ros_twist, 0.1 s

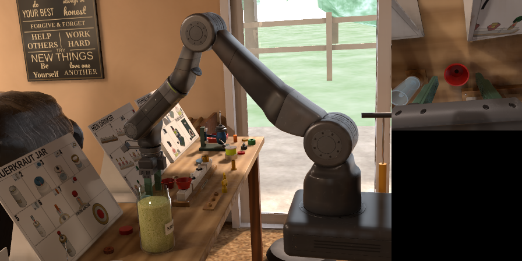R 620 -142 854, 0 0 -100, 5 -100 0, 74. Base. Camera -12 1274 1409, 31 -92 -23, -95 -30 -7

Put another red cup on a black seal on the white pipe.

twist: {linear: {x: -0.003, y: -0.003, z: -0.082}, angular: {x: 0.00, y: 0.00, z: 0.00}}
gripper: {position: 0.074}
cmd_vel: {linear: {x: 0.000, y: 0.000}, angular: {z: 0.00}}
